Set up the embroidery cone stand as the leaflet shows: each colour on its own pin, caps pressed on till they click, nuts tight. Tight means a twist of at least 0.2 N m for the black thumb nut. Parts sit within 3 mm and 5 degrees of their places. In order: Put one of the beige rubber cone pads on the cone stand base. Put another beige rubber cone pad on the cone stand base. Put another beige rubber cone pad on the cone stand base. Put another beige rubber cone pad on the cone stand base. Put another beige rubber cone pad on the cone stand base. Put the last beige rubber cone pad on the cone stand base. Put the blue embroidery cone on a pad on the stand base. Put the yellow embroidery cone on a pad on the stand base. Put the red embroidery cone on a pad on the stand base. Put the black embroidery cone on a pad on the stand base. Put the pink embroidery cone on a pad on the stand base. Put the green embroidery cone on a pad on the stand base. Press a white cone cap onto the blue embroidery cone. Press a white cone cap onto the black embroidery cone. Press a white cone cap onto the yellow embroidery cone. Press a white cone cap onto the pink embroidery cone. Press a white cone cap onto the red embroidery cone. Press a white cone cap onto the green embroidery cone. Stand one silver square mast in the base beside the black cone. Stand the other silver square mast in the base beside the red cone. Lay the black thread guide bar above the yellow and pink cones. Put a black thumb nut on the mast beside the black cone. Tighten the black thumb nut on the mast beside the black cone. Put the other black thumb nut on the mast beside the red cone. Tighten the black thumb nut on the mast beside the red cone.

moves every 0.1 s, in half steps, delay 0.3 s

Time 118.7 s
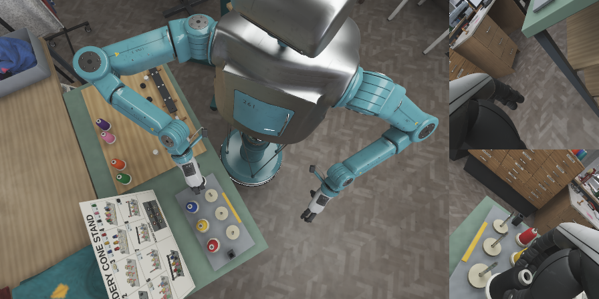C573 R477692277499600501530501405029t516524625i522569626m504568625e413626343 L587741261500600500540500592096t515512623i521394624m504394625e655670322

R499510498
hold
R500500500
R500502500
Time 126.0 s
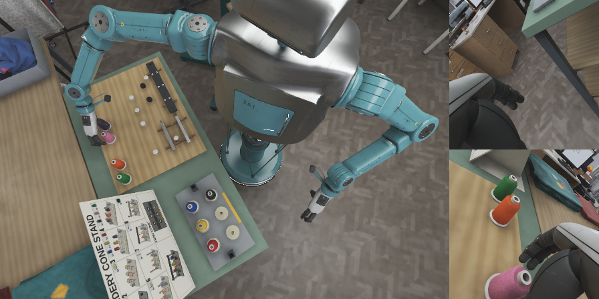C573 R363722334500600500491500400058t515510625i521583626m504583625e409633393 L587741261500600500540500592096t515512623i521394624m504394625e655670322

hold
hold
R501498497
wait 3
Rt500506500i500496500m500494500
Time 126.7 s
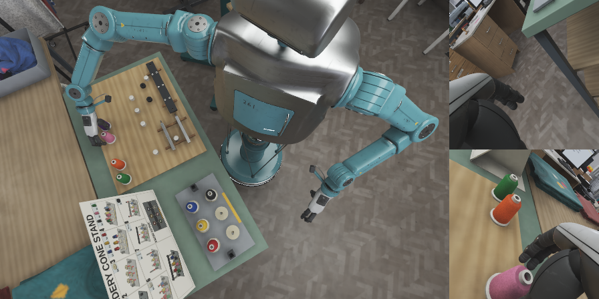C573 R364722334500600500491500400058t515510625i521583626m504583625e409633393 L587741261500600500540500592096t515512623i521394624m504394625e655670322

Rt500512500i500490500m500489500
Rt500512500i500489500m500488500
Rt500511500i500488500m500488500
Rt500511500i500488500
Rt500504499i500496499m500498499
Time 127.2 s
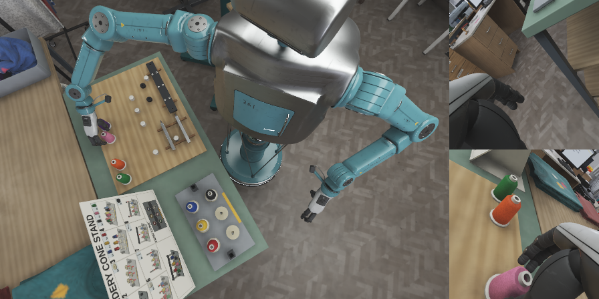C573 R364722334500600500491500400044t515517625i521577626m504576626e409633393 L587741261500600500540500592096t515512623i521394624m504394625e655670322

Rt501508497i500495498m500498498
Rt501513496i500492497m500497498
R500490500i500492498
R502472499i500491498m500496499
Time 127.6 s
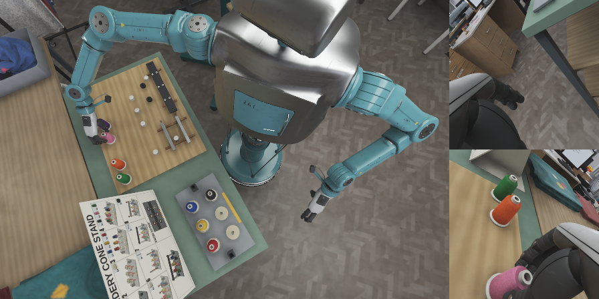C573 R364722334500600500491500400031t515523625i521569626m504569625e409633393 L587741261500600500540500592096t515512623i521394624m504394625e655670322

R523462488
R555464467
R581468449
R590474441
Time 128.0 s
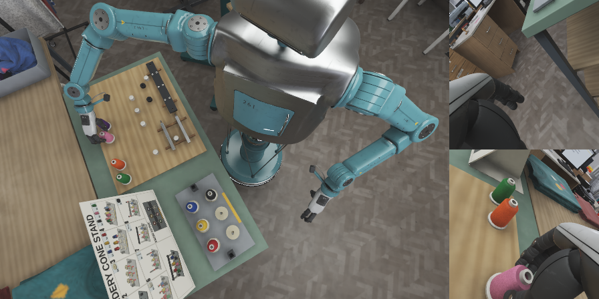C573 R364718333500600500491500400030t515524624i521569625m504568625e409632395 L587741261500600500540500592096t515512623i521394624m504394625e655670322

R594478439
R594480441
R596478440
R595480439
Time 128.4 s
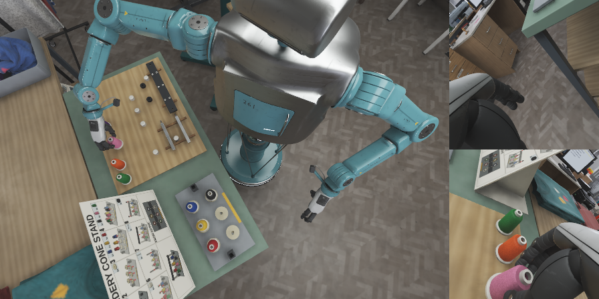C573 R381712323499600500491500400029t515524624i522569625m504568625e412631402 L587741261500600500540500592096t515512623i521394624m504394625e655670322

R595482439
R594484441499500498500
R595484443
R594482441
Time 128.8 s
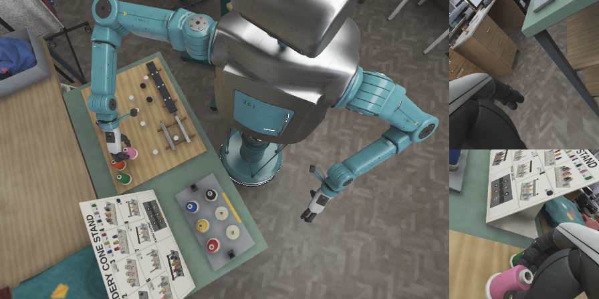C573 R401708310499600500492500400029t515524624i522569625m504568625e411631400 L587741261500600500540500592096t515512623i521394624m504394625e655670322

R594482439
R595480439e489500420
R597480442e493498414
R595480443e499496407
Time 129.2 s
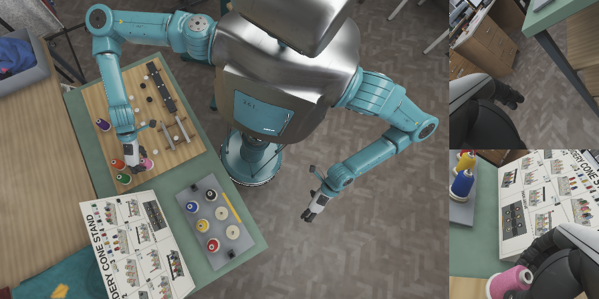C573 R421704297500600500492500400029t515524624i522569625m504568625e408631390 L587741261500600500540500592096t515512623i521394624m504394625e655670322

R593482442e505500402
R594482441e514500393
R596482440e521500393
R596480440e533500390
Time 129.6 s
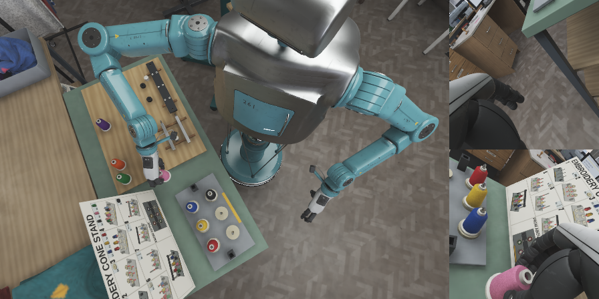C573 R441700285500600500492500400029t515524624i522569625m504568625e406631371 L587741261500600500540500592096t515512623i521394624m504394625e655670322

R599480441e539498394
R599484441e548500396
R599484441e560500397
R597484442e566498406
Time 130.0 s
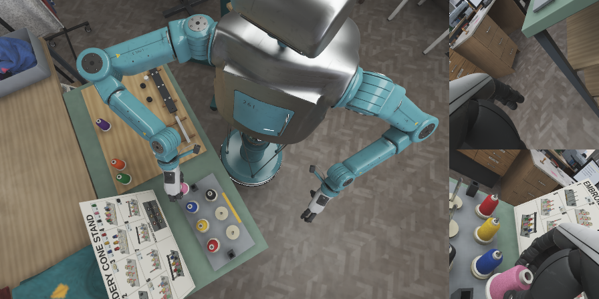C573 R461696272500600500491500400029t515524624i522569625m504568625e410631349 L587741261500600500540500592096t515512623i521394624m504394625e655670322

R595482443e568498416
R591486445e575498421
R572500455
R544518472
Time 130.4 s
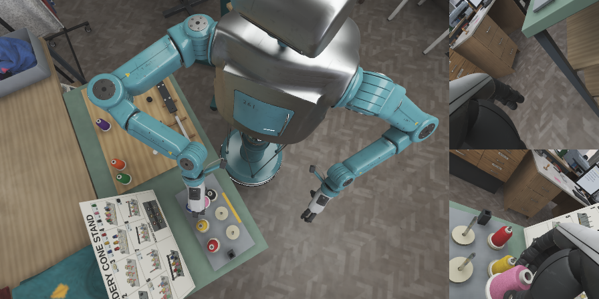C573 R482693259500600501491501400029t515524624i522569625m504568625e422630327 L587741261500600500540500592096t515512623i521394624m504394625e655670322

R519526488497500499500
R505516498
hold
hold
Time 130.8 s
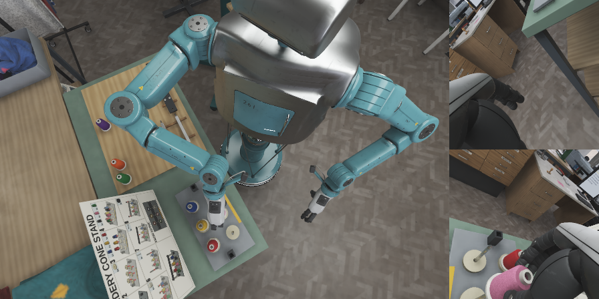C573 R495693251500600501491501400029t515524624i522569625m504568625e435631314 L587741261500600500540500592096t515512623i521394624m504394625e655670322

hold
hold
R498500501
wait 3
R498512501
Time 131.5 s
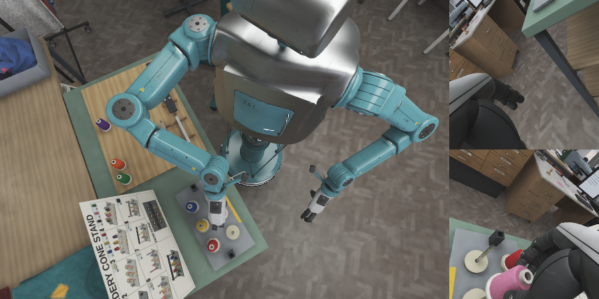C573 R495695251500600500491500400029t515524624i522569625m504568625e436633314 L587741261500600500540500592096t515512623i521394624m504394625e655670322

R498524501
R498530501
R500530500
R502542499
R502556499e510528498
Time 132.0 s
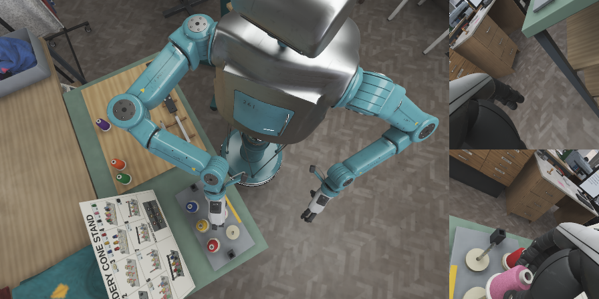C573 R495697251501600500492500400029t515524624i522569625m504568625e435635314 L587741261500600500540500592096t515512623i521394624m504394625e655670322

R500566500
R498564501
R498552501
R500536500
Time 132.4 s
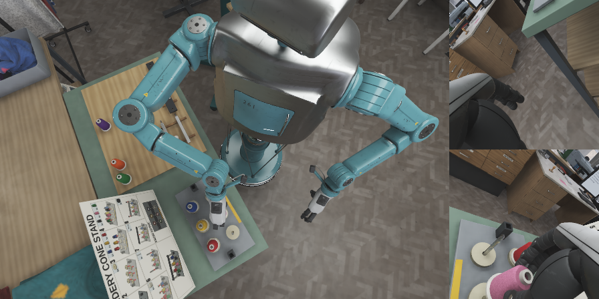C573 R495707251500600500491500400029t515524624i522569625m504568625e437640314 L587741261500600500540500592096t515512623i521394624m504394625e655670322

R500520500
hold
hold
hold
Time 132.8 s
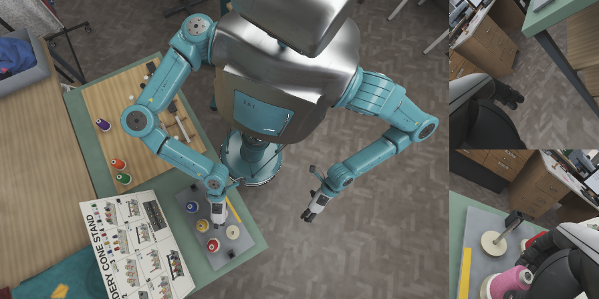C573 R495718251500600500491500400029t515524624i522569625m504568625e438646314 L587741261500600500540500592096t515512623i521394624m504394625e655670322

R500500500500504500500t501506499i499496499m501498500
R498500501500506500500t500499500i500499500m500499500
R498500501501506502500i500501500m500501500
R500496500t500499500i500502500m500502500
R500482500500504500500t500499500i500503500m500503500
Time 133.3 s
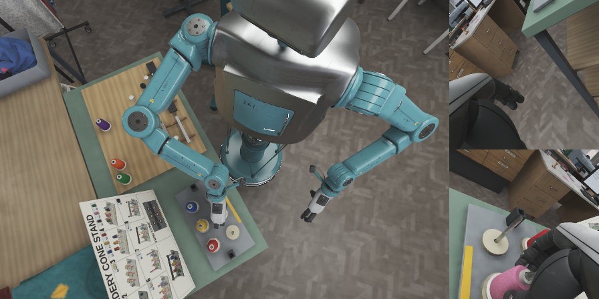C573 R495719251501600500490500400030t515524624i521569625m504568625e439647314 L587741261500600500540500592096t515512623i521394624m504394625e655670322

R498464501t500498500i500503500m500503500e492474497
R496446502t500492500i500508500m500509500e488462499
R493436503t500489500i500511500m500512500e484458503
R468440521e461462521
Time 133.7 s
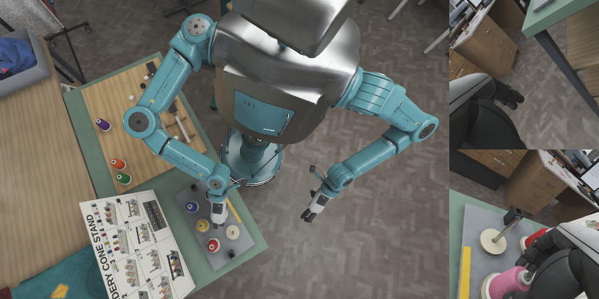C573 R495717251500600500487500401034t515522624i521571625m504570625e439647314 L587741261500600500540500592096t515512623i521394624m504394625e655670322

R441454539e439466544
R419474551502502499500e428478564
R410492555502504499500t500499500e432486574
R407504558500506500500e435492581
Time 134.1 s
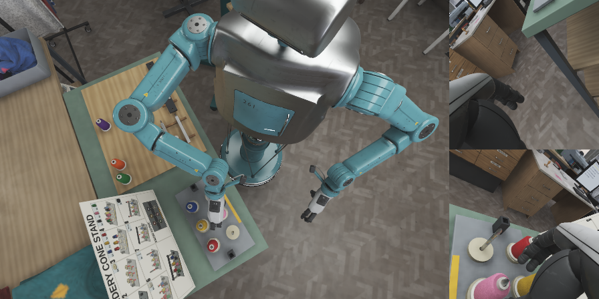C573 R492705253500600499487499401054t515513624i522581625m504582625e434639316 L587741261500600500540500592096t515512623i521394624m504394625e655670322

R408506560500506500500e440492587
R408508560503506501500e446494591
R409508557503506501500e454492594
R409508555500506500500e462492597
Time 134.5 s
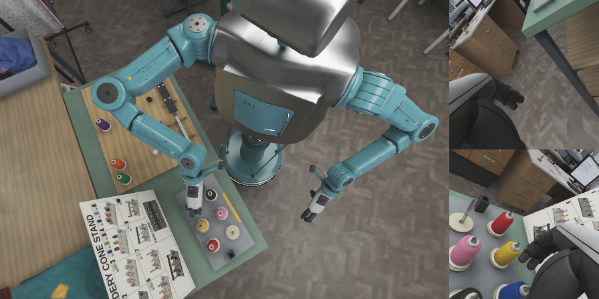C573 R476702263500600500485500401057t515511624i522583625m504583625e420635331 L587741262500600500540500592096t515512623i521394624m504394625e655670322

R407504552500506500500
R405504548501506502500
R404502540501508502500
R403504532500508500500
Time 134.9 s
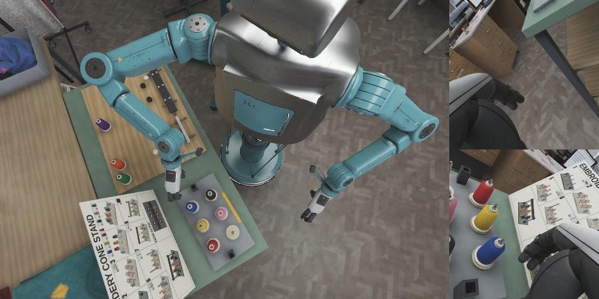C573 R455704277500600500480500402058t515510624i522583625m504583625e410634351 L587741261500600500540500592096t515512623i521394624m504394625e655670322

R402506525502506499500
R398508521502506499500
R395508515500508500500e501492541
R394510507500508500500e501492522
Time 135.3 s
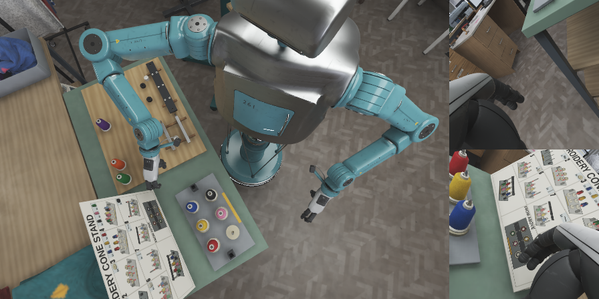C573 R434705286500600500475500403058t515510624i522583625m504583625e406632370 L587741261500600500540500592096t515512623i521394624m504394625e655670322

R395512500500506500500e501496506
R396512491501506502500e499496494
R400510487499506503500e499498483
R425506487498506501500e499500477
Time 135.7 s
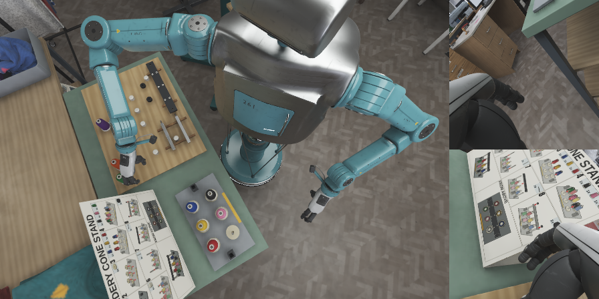C573 R415706289500600500471500404058t515510624i522583625m504583625e406631379 L587741261500600500540500592096t515512623i521394624m504394625e655670322

R449504489500504500500
R475500493
hold
R500500500
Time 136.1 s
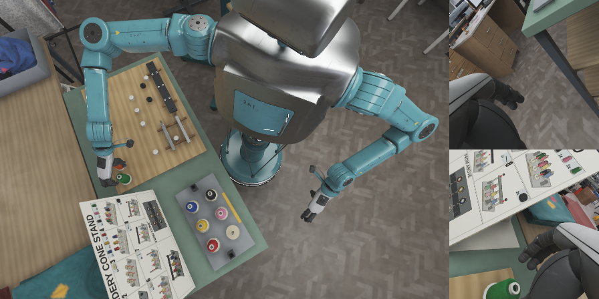C573 R394708288500600500467500406058t515510624i522583625m504583625e406631376 L587741261500600500540500592096t515512623i521394624m504394625e655670322

hold
R500504500
R500516500
R497530499
